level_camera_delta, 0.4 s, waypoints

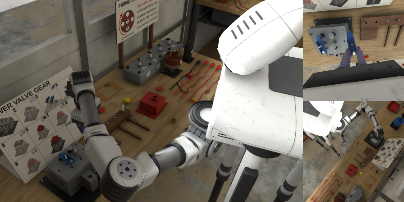R -195 759 724, 1 100 2, 42 -3 91, 19. Base. Camera 957, 3 64 76, 100 -5 0

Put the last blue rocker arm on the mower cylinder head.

R469512432498517502481 B500500500
